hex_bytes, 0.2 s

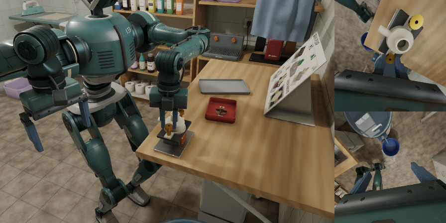R -244 345 446, 0 100 0, -65 0 -76, 110. L 3 448 623, 0 100 0, 99 0 -11, 26. Base. Camera 560, 0 54 84, 100 0 0

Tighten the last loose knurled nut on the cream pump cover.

8008008008008008000008057F78027FF7FF829D7C800800800
